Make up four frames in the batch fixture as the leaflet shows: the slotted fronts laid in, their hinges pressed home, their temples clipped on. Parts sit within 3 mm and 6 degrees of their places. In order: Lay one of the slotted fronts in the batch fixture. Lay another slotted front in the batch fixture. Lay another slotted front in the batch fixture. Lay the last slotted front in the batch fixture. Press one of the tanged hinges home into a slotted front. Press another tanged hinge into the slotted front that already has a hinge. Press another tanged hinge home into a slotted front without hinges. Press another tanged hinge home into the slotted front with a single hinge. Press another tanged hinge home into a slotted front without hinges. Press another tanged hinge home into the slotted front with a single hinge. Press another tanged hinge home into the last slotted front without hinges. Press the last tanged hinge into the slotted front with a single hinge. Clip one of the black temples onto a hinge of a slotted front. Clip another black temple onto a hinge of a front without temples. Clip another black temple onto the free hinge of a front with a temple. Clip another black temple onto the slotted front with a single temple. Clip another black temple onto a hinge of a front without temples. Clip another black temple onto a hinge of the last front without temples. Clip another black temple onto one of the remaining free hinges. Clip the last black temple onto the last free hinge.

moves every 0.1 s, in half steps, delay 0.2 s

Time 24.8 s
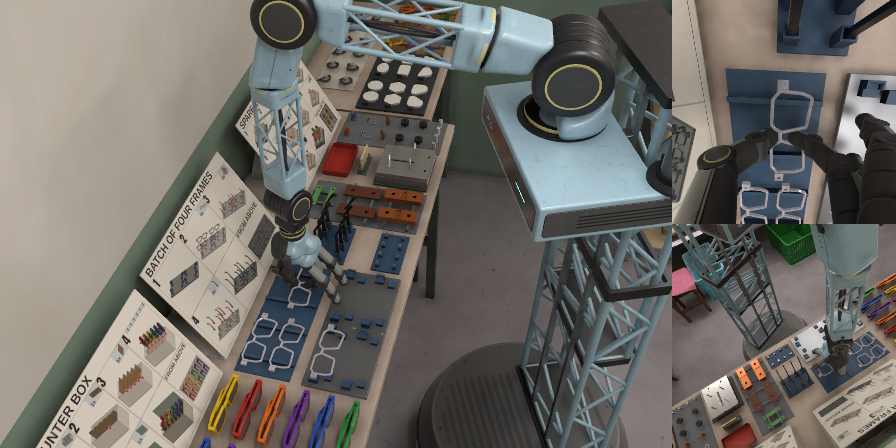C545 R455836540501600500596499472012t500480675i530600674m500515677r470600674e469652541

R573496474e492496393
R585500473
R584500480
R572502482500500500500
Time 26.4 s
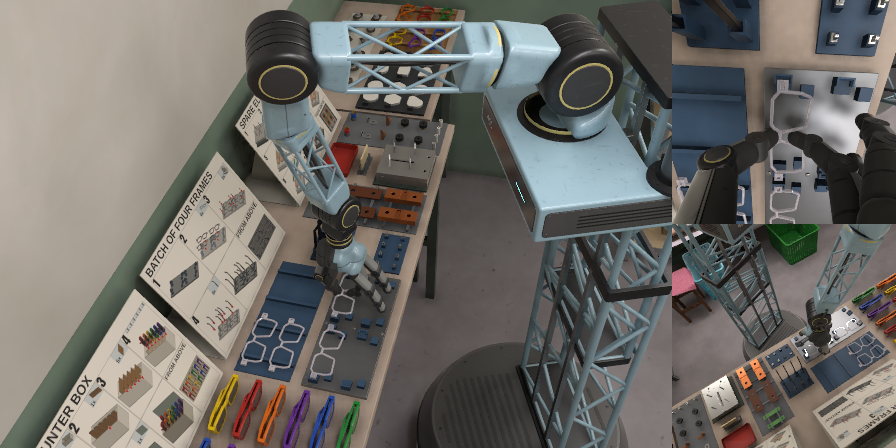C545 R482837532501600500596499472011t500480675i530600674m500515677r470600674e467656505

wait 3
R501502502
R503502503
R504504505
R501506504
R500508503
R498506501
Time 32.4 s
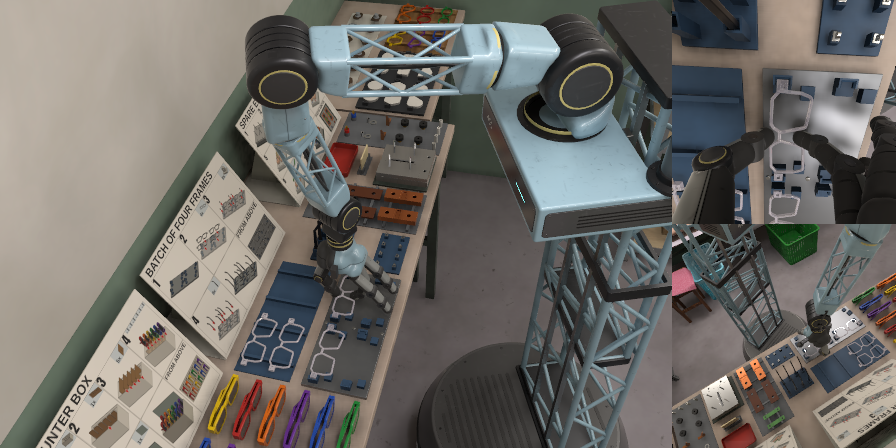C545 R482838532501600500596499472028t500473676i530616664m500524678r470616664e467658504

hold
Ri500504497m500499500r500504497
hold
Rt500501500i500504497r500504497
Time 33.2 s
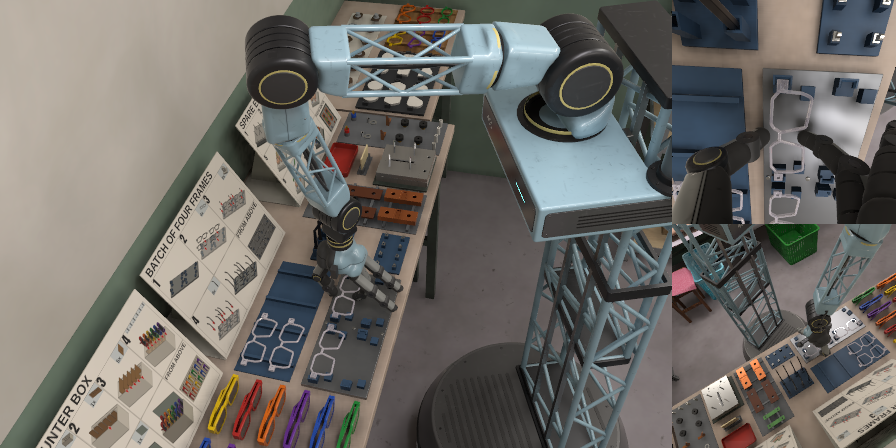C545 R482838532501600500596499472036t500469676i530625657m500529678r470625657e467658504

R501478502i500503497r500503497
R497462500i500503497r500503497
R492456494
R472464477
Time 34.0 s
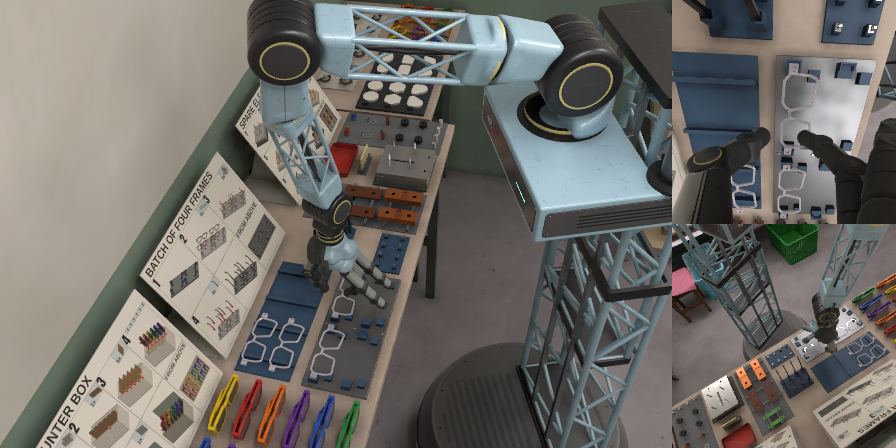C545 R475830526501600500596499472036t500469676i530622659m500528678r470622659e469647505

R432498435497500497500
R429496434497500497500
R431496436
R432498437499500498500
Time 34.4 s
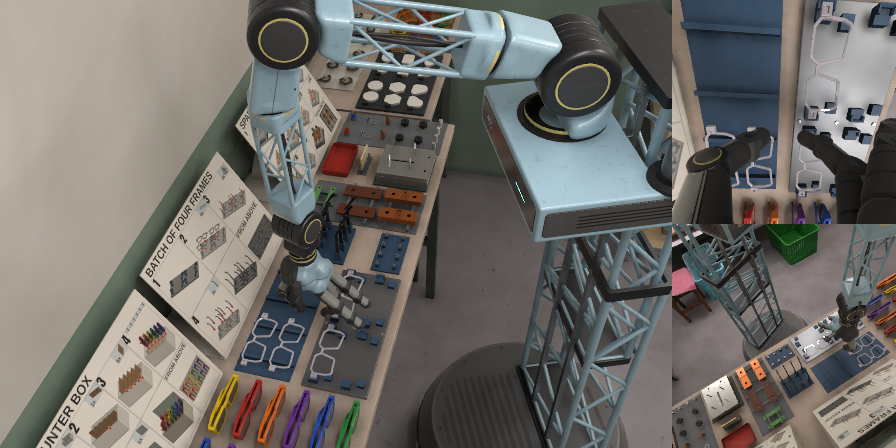C545 R462830512503600499596496472036t500469676i530622659m500528678r470622659e469645513

R440504441e493522517
R455516457e493530504
R472528471e492536494
R487532485e493536492
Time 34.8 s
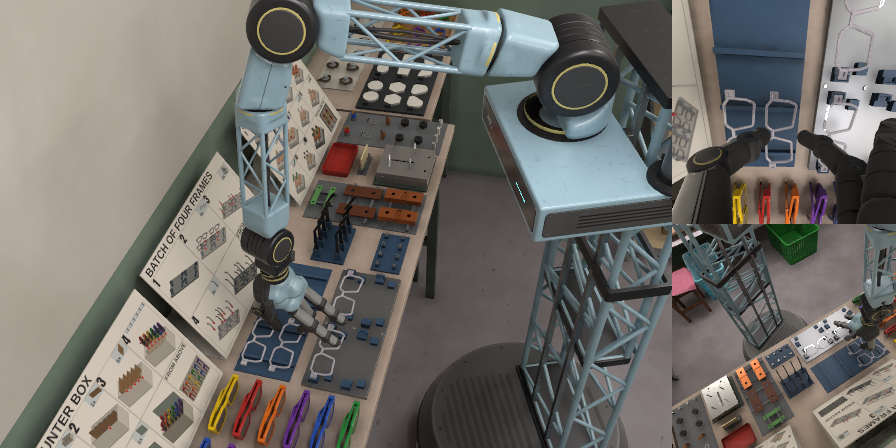C545 R449830500505600499596495472036t500469676i530622659m500528678r470622659e468648521

R495528494e495526491
R499516498e498514491
Re499506496
R500500500
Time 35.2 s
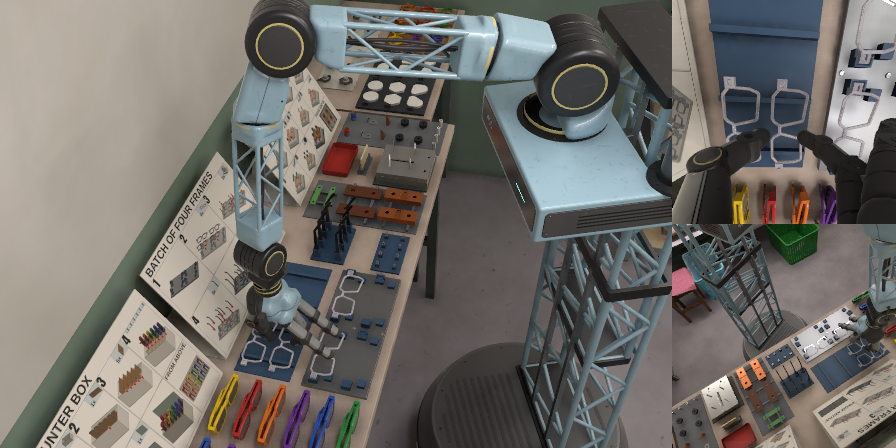C545 R446835498505600499596495472036t500469676i530622659m500528678r470622659e466654520

hold
hold
hold
hold
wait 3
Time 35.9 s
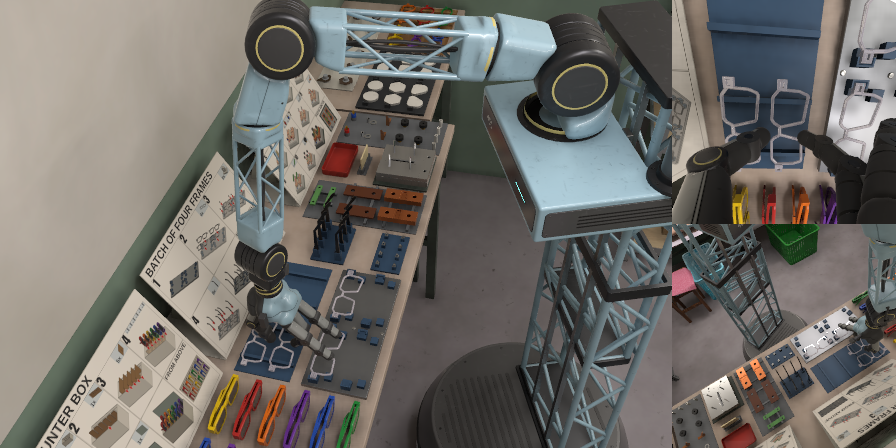C545 R446836498504600499596495472036t500469676i530622659m500528678r470622659e466655520

R500502500
R500506500
R503510500
R503512500
R503512500
R501514502
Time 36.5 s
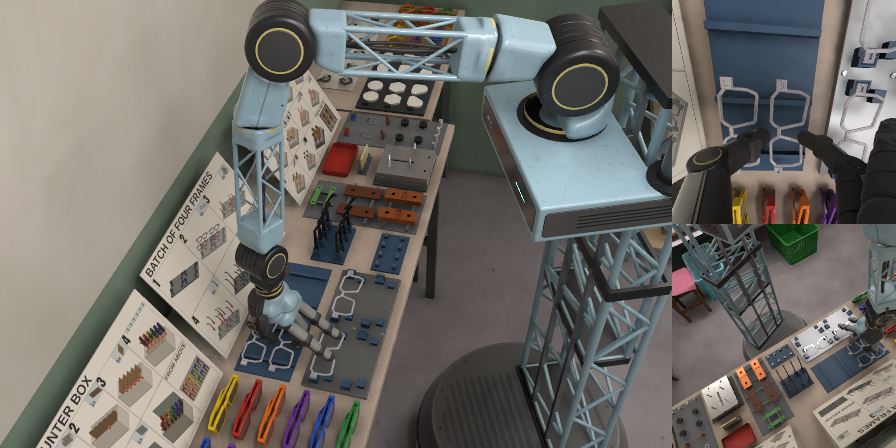C545 R446837497505600498596495472036t500469676i530622659m500528678r470622659e466656519

R501512502
hold
R500502500
hold
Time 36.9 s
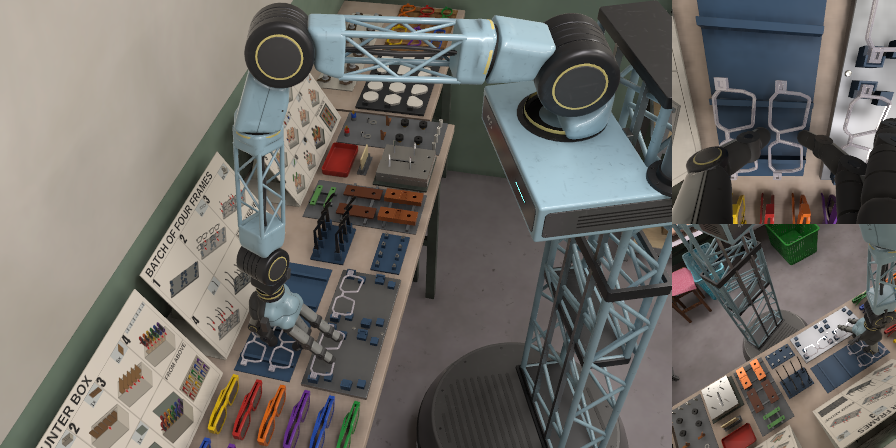C545 R446840498504600498596495472036t500469676i530622659m500528678r470622659e466658519

hold
Rt500501500i500503498m500498500r500503498
Rt500504500m500495500
Rt500508500m500491500
Rt500511500m500490500
Rt500502500i500499501m500496499r500499501
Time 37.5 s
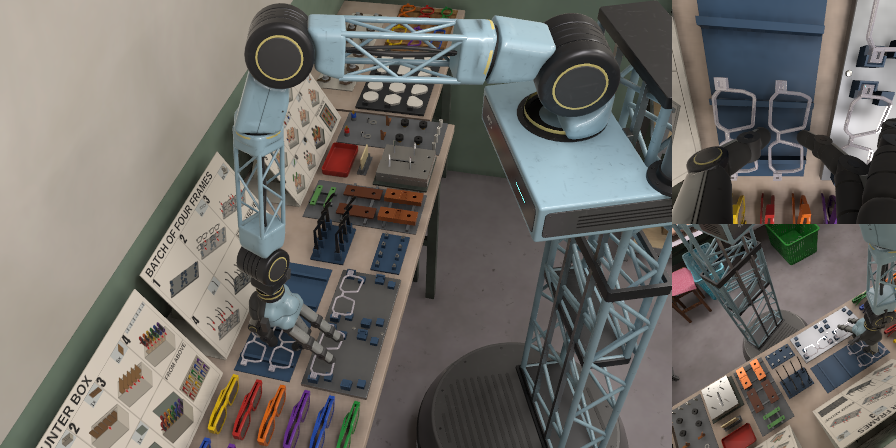C545 R446840498504600499596495472033t500470676i530623658m500527678r470623658e466658518

Rt500505499i500493506m500492498r500493506
Rt500505498m500491497
Ri500492506r500492506
Ri500492506r500492506
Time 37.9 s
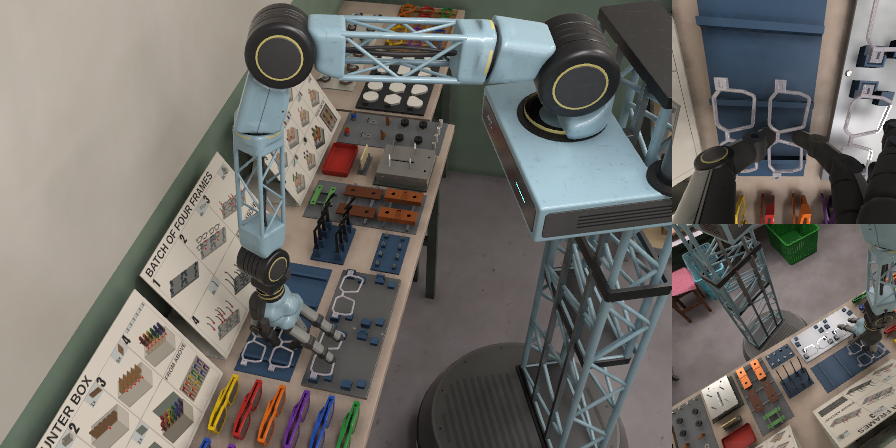C545 R446840498504600499596495472021t500476676i530623658m500520678r470623658e466658518

Rt500504499i500492506r500492506
Ri500492505r500492505
Ri500492505r500492505
Ri500492505m500496499r500492505
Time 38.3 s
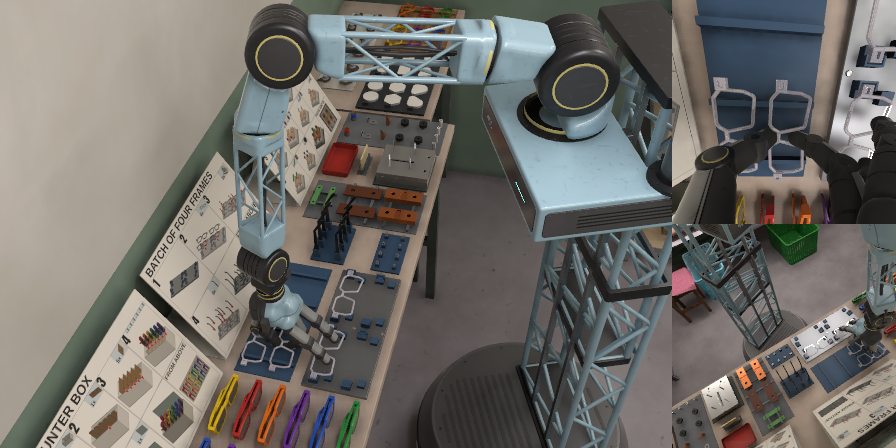C545 R446840498504600499596495472013t500479675i530613666m500515677r470613666e466659518

Rt500503500i500492504r500492504
Ri500494503r500494503
hold
Rt500504499m500495499
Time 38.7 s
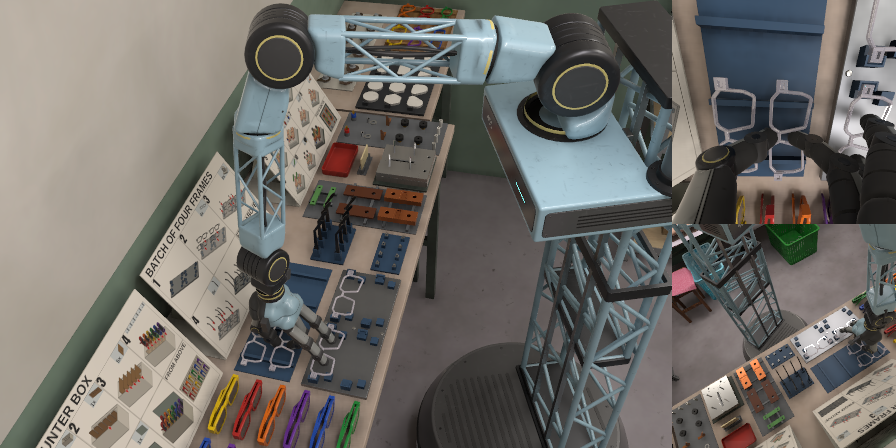C545 R446840498504600499596495472012t500479675i530604672m500515677r470604672e466659519

hold
hold
R501490502
R501480502
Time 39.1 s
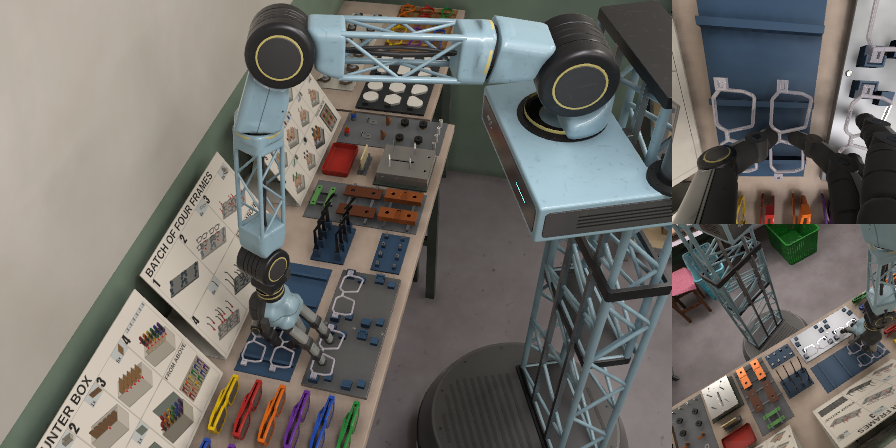C545 R446840498504600499596495472012t500480675i530600673m500515677r470600673e466659519

R501468502
R504462499
R523464493
R549476486
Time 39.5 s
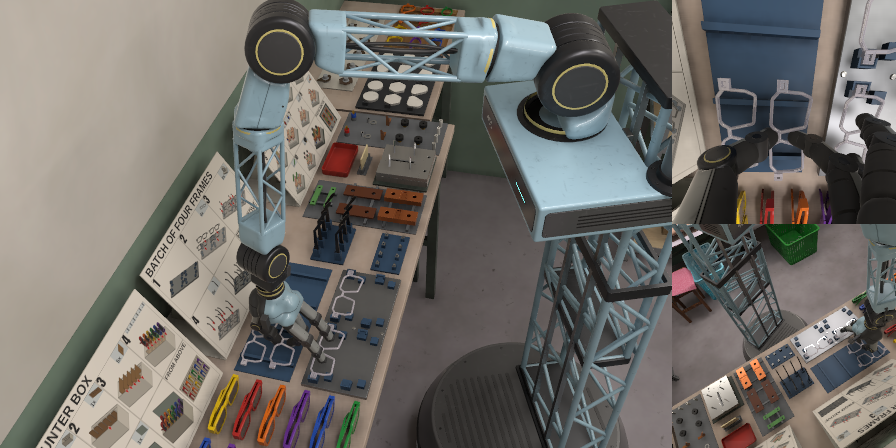C545 R447836498504600498596495472012t500480675i530600673m500515678r470600673e466655519

R572488479
R585496476
R591498476500500497500
R592498478
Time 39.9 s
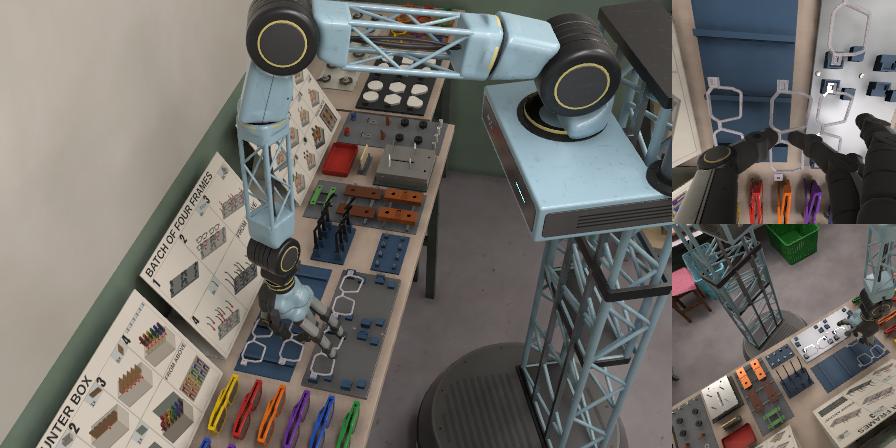C545 R455831496504600498596496472012t500480675i530600673m500515678r470600673e468648511

R589500478
R587502475e530504386
R578500474e531506401
R567502479e528508420
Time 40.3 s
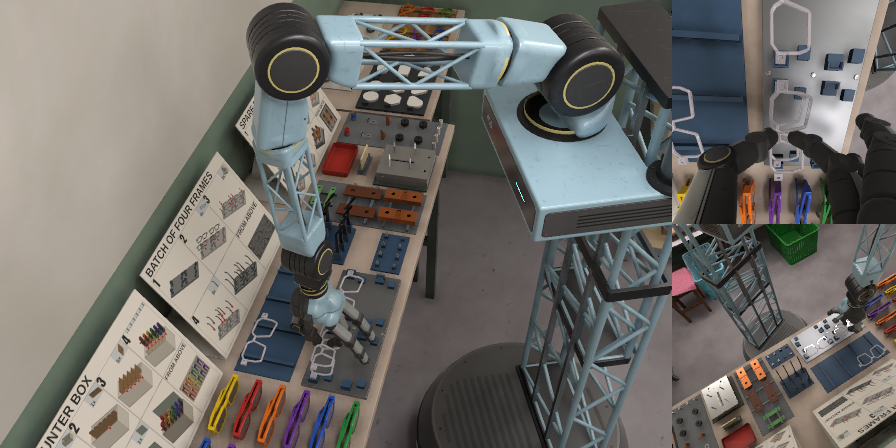C545 R473831491505600498596495472012t500480675i530600673m500515678r470600673e472646489

R548512488e518520442
R532526494e508532461
R516528497e502532477
R507524496e499526487
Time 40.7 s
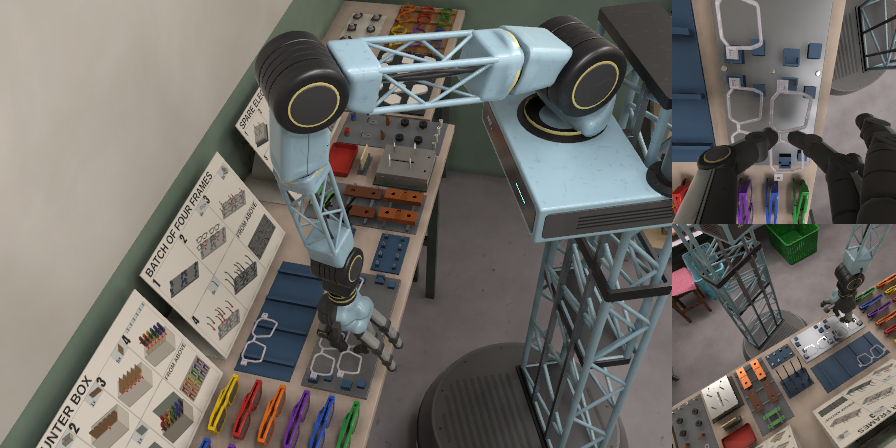C545 R486832486505600498596495472012t500480675i530600673m500515678r470600673e477648472

Re499514496
R500504500
hold
hold
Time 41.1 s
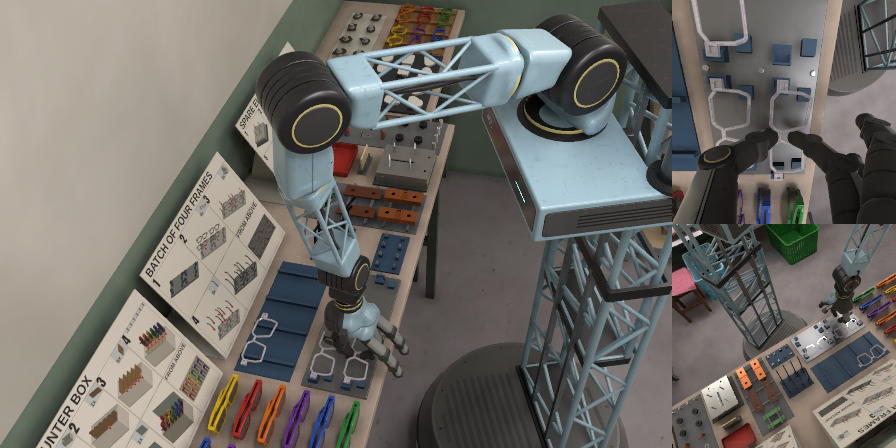C545 R489836486505600498596494472012t500480675i530600673m500515678r470600673e477653469

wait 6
R499502498
R497502497
R497504497
hold
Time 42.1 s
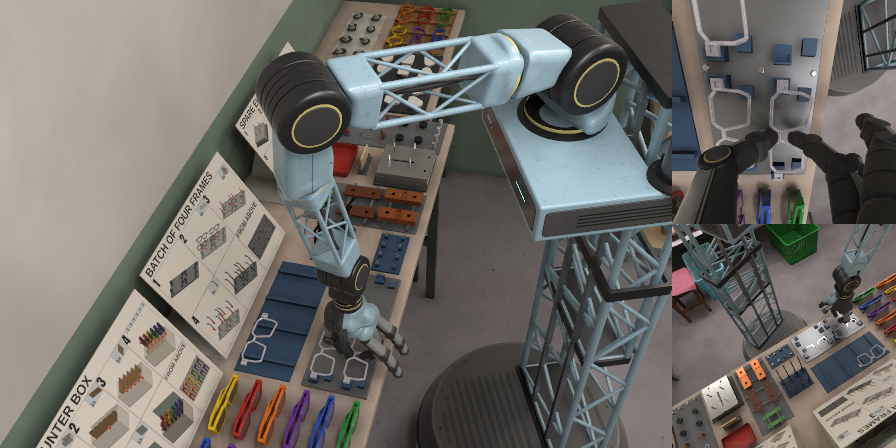C545 R488837486505600498596494472012t500480675i530600673m500515678r470600673e477653469

R500502500
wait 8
R500502500
R500504500
R500504500
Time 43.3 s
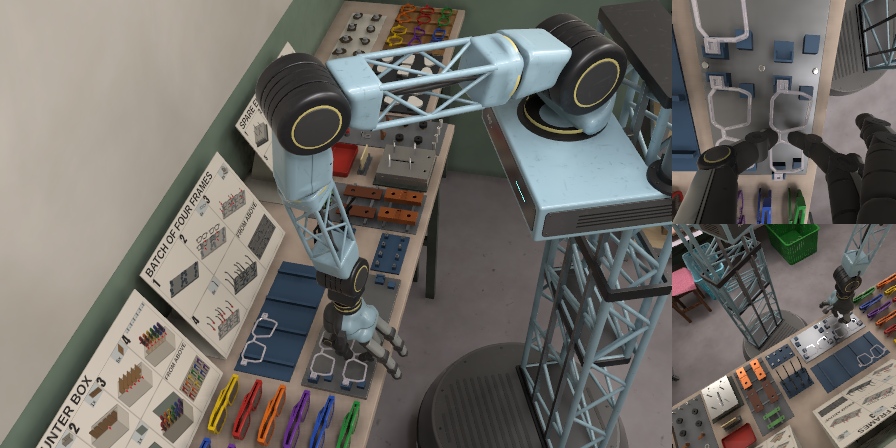C545 R488837485505600498596494472012t500480675i530600673m500515678r470600673e477654469

R500504500
hold
R500502500
R500502500
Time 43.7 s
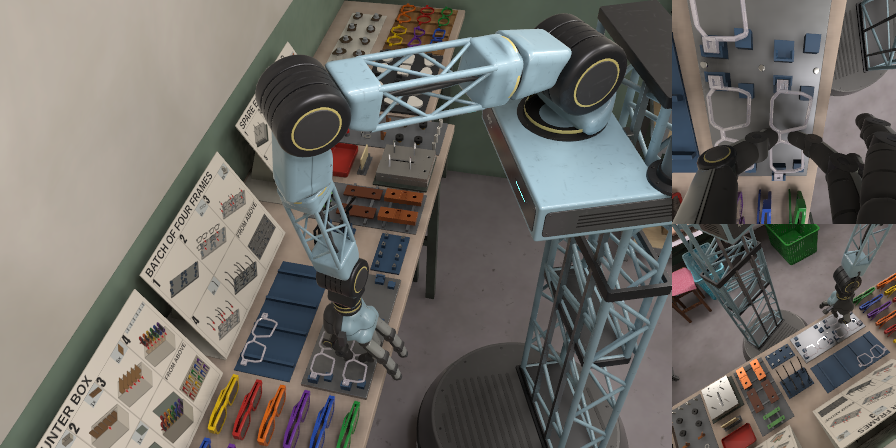C545 R488838485505600498596494472012t500480675i530600673m500515678r470600673e477654469

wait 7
Ri500501500m500495498r500501500
Rt500499500i500509495m500501499r500509495
R498500501t500492500i500519488m500509500r500519488
Rt500489501i500522484m500513501r500522484
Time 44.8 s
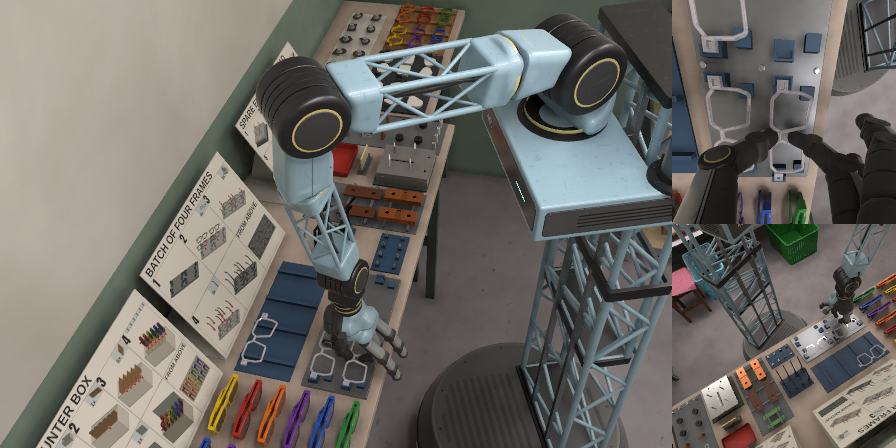C545 R488838485505600498596495472012t500480675i530601673m500515678r470601673e477655468

Rt500488501i500515489m500513501r500515489
Rt500490501i500509493r500509493
Rt500492500m500503500
Rt500494500
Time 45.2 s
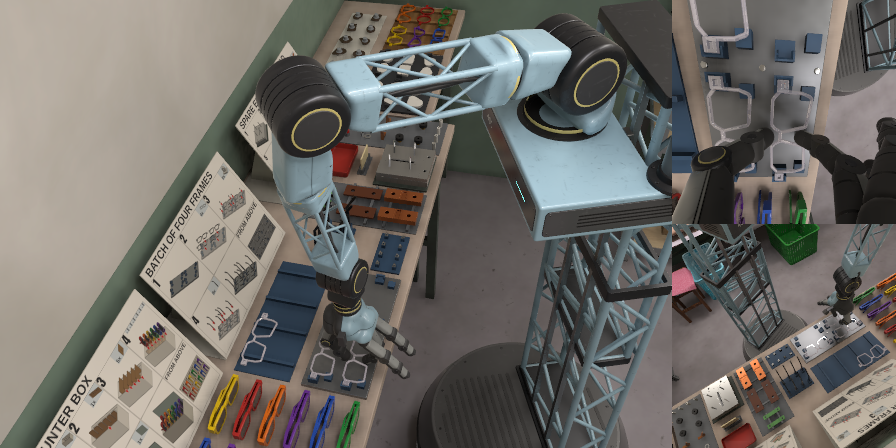C545 R488838485505600498596494472029t500473675i530621660m500526678r470621660e477655469

hold
Rt500497501
Rt500498501
Rt500499501
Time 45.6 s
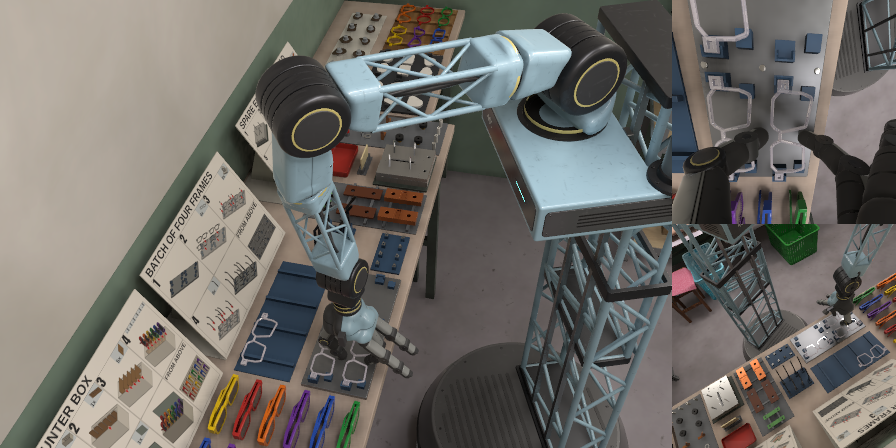C545 R488838485505600498596495472039t500467676i530625657m500529678r470625657e477655469

hold
Rt500500501
Rt500500501
Rt500501501
R500494500
R500486500t500501500
R497472503t500501500
R491460505t500501499
R467464511498500501500t500501499
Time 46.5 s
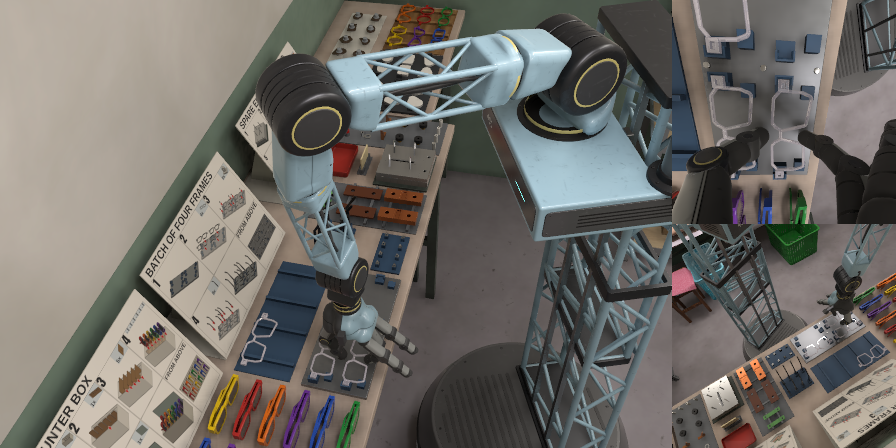C545 R488837485505600498596495472038t500468677i530625657m500529678r470625657e477653469

R444478517
R423492525
R412496527501500502500
R409498529
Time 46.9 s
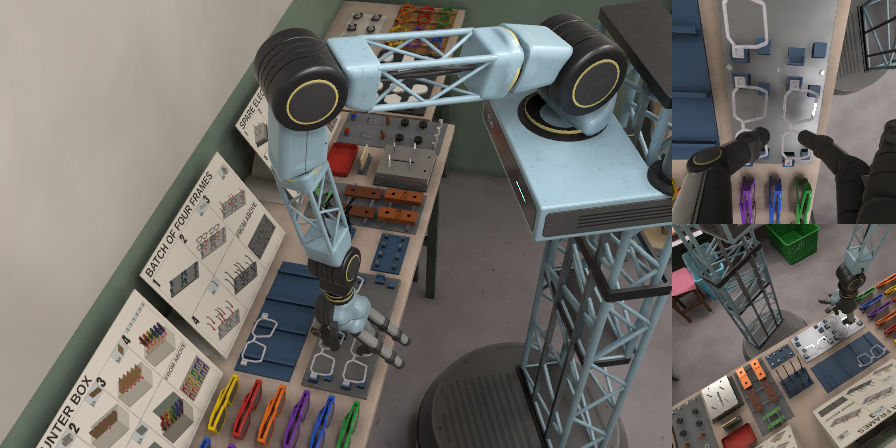C545 R482830487505600498596495472037t500469676i530625657m500529678r470625657e476646477

R409496529500500503500
R403498532498502504500
R399498530
R399498527500500503500e488518596
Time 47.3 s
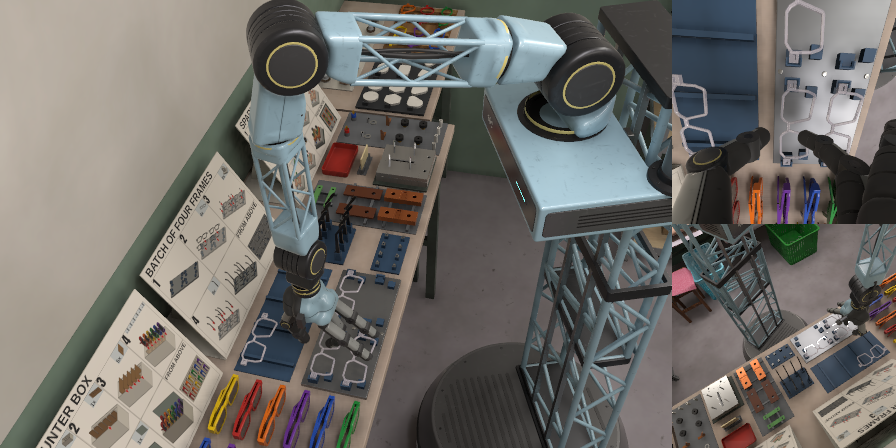C545 R464830493504600499596496473037t500469676i530625657m500529678r470625657e470645498

R402498530501500504500e492522582
R412500527e494524572
R420500524e495526568
R439512519
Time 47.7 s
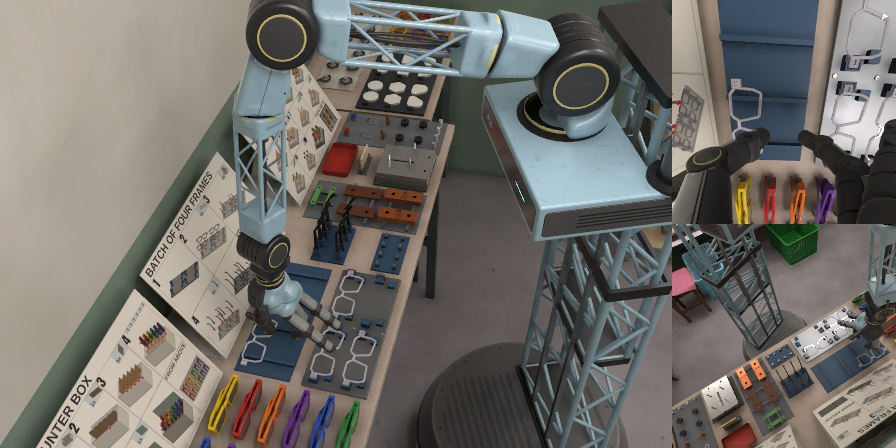C545 R444830499502600499596498472037t500469676i530625657m500529678r470625657e467649518

R455526510
R477532501
R493530498
R502518499
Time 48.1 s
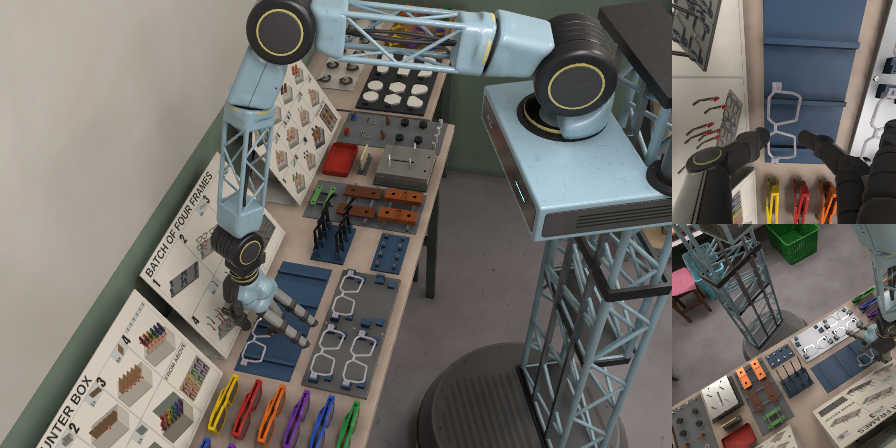C545 R431832503501600499596498472037t500469676i530625657m500529678r470625657e466655529

hold
R500500500
hold
hold
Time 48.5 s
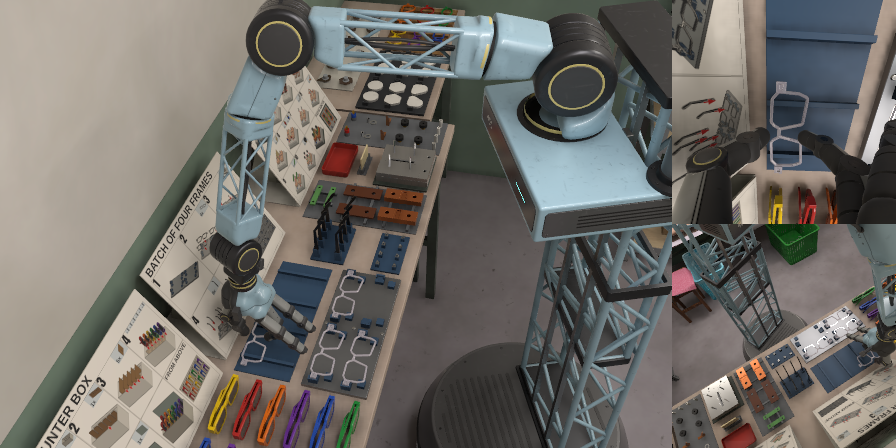C545 R430836503501600499596499472037t500469676i530625657m500529678r470625657e466660529

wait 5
R500502500
R499504498
R497510497
R498514494
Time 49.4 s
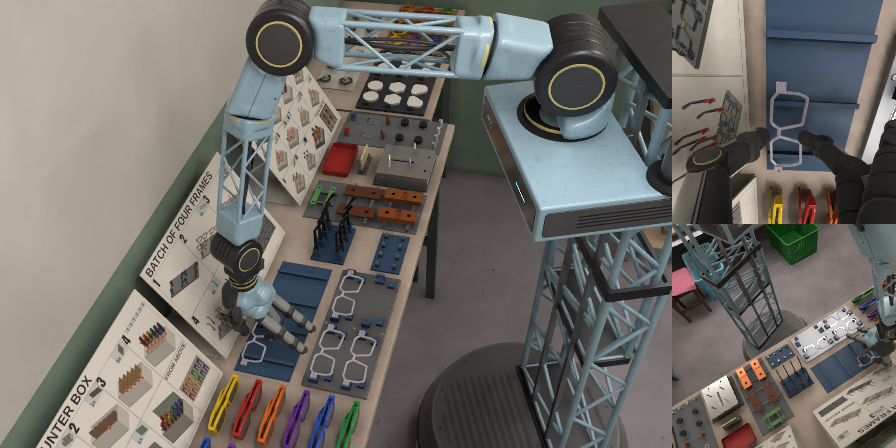C545 R430836503501600499596499472037t500469676i530625657m500529678r470625657e466659529

R499516496
R502514499
R502510499
R502506499
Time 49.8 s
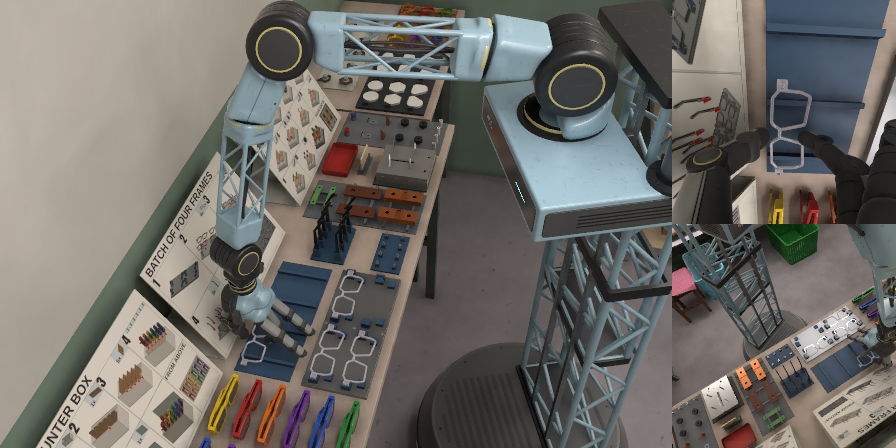C545 R430838502501600499596499472037t500469676i530625657m500529678r470625657e465662528

hold
hold
R498500501
hold
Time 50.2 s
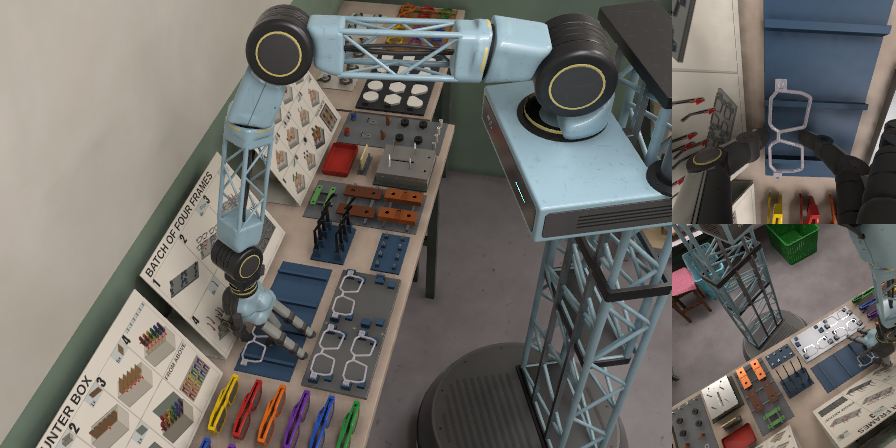C545 R430840502501600499596499472037t500469676i530625657m500529678r470625657e465663528

hold
Rt500503500m500497500
Rt500506500m500493500
Rt500510500m500490500
Rt500505500m500497500
Rt500503499i500498502m500495498r500498502
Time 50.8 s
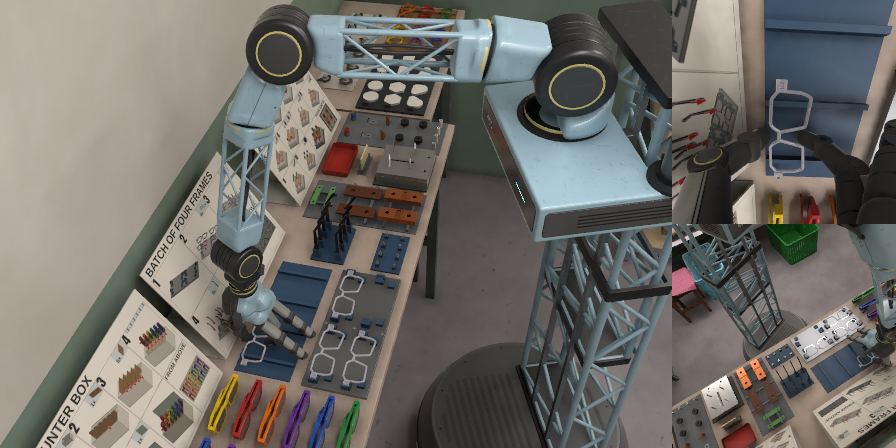C545 R430840502501600499596499472033t500471676i530625657m500527678r470625657e465663528

Rt500504499i500494505m500493498r500494505
Ri500491507r500491507
Ri500492507r500492507
Rt500505499i500492506r500492506
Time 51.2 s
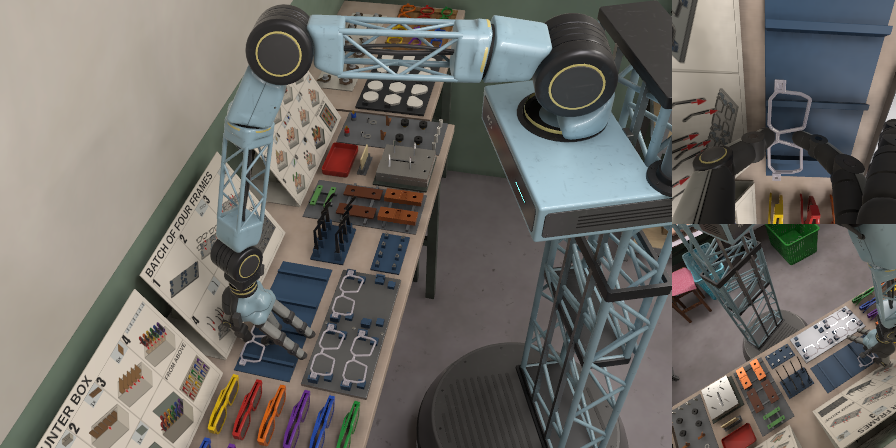C545 R430840502501600499596499472022t500476675i530623658m500520677r470623658e465663528

Ri500492506m500496499r500492506
Ri500493505r500493505
Rt500505499i500494504m500495499r500494504
Ri500496503r500496503
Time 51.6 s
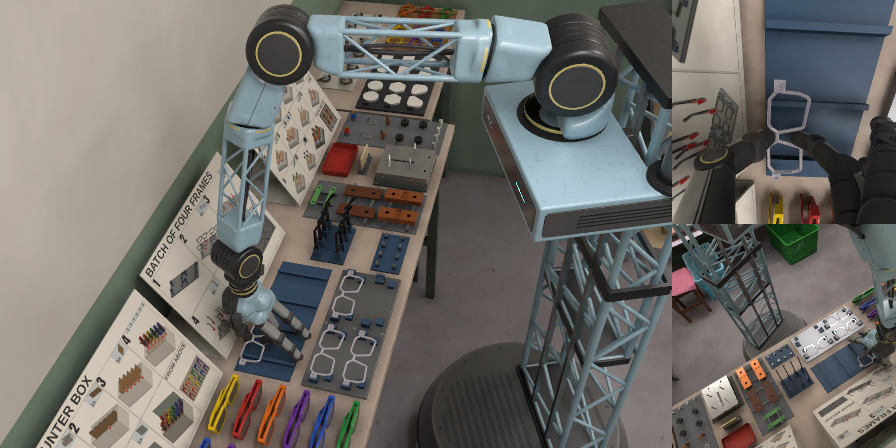C545 R430840502501600499596499472018t500477675i530613667m500518677r470613667e465663528

R500498500t500504499i500497502m500495499r500497502
R502490499
R502478499t500504499i500501499r500501499
R503462500i500500499m500495498r500500499
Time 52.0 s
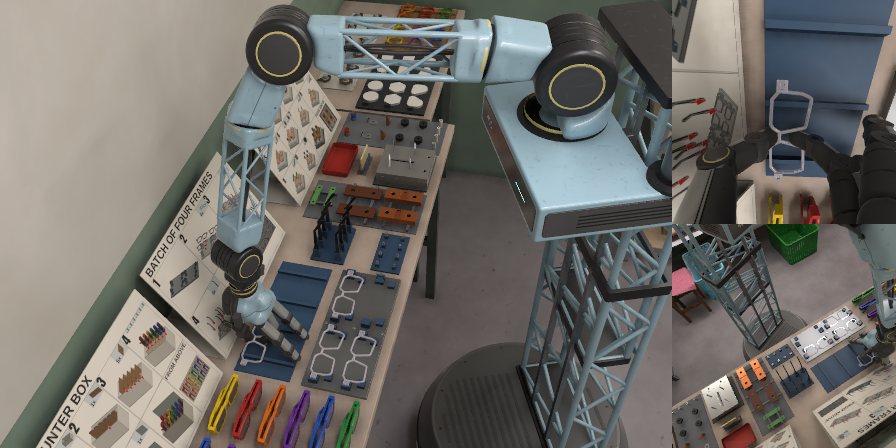C545 R430840502501600499596499472014t500479675i530607671m500517677r470607671e465663528

R510454505i500499500r500499500
R530462513i500497501r500497501
R557476522i500495503r500495503
R581490532
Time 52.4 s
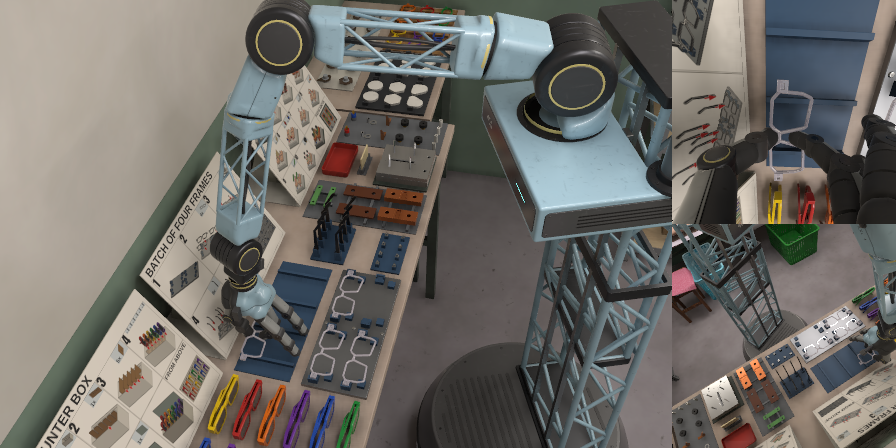C545 R430833502500600499596499472013t500480675i530606671m500516677r470606671e466657528

R595494536
R604498540
R606498540
R607500537
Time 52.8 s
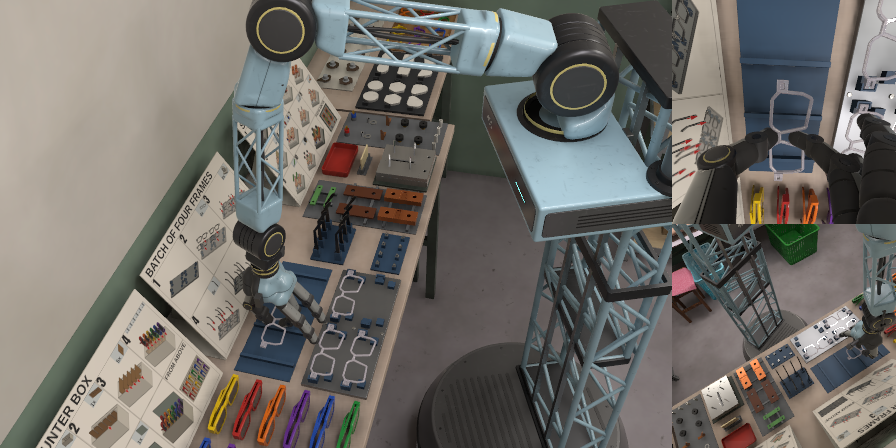C545 R445830508500600499596499472013t500480675i530602673m500516677r470602673e468648523

R605500535e509500407
R604498537e508510416
R602498541e508516427
R602498541e506524434
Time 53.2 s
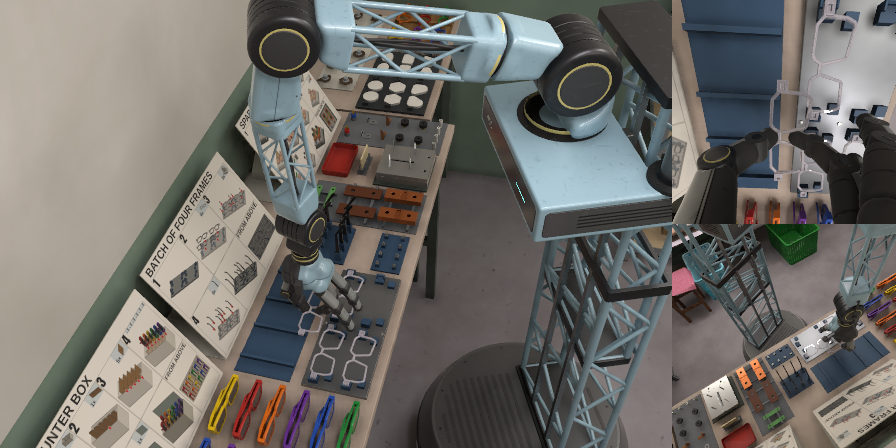C545 R466830515500600498596499472013t500480675i530601674m500516677r470601674e469645506

R601500537e504534441
R593500533e503536452
R582504530e501540465
R561518521502498499500e499548474
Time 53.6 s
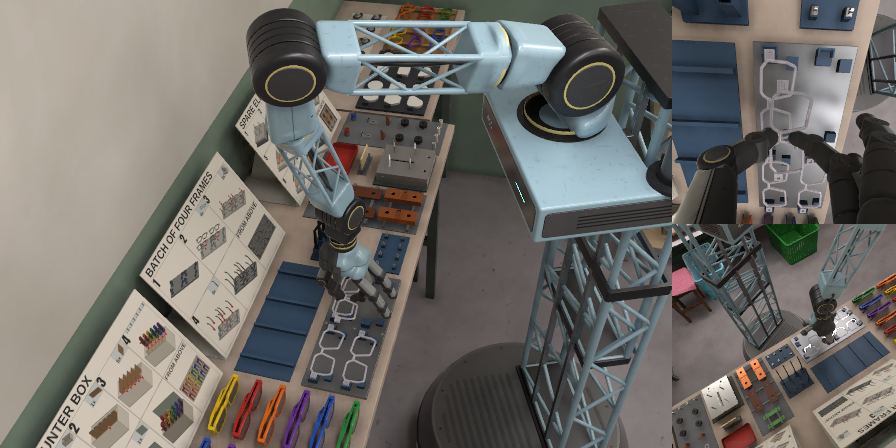C545 R486830523500600499596499472013t500480675i530601674m500516677r470601674e470650492

R539532511e497552481
R518538503502500499500
R506530500
R500514500
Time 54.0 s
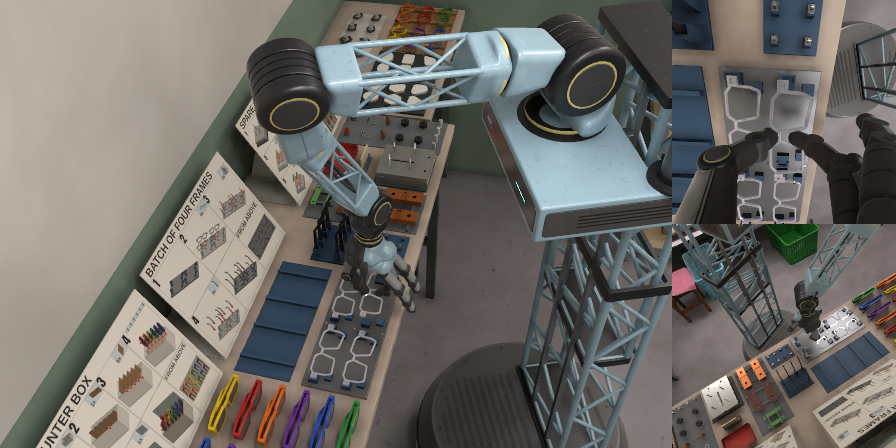C545 R499833527501600499596499473013t500480675i530601674m500516677r470601674e470659486

R500506500
hold
hold
hold
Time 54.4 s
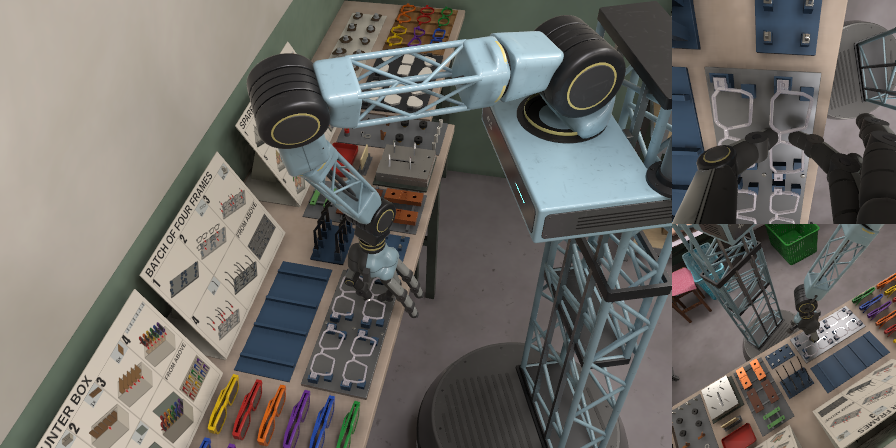C545 R500837527501600499596499472013t500480675i530601674m500516677r470601674e470664485

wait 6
R500502500
R502506499
R502508499
R502506499
